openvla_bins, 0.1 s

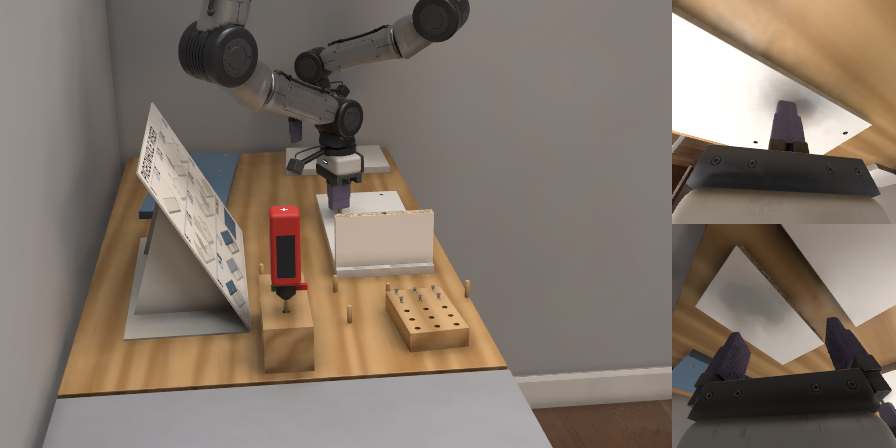R -46 -196 2298, 1 93 36, 88 16 -45, 94. L 6 -43 1937, 2 93 37, -44 -32 84, 0. Base. Camera 1477, -1 -93 -36

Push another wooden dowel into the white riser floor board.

128 128 128 128 128 128 255 128 126 128 128 128 128 1 128 128 128
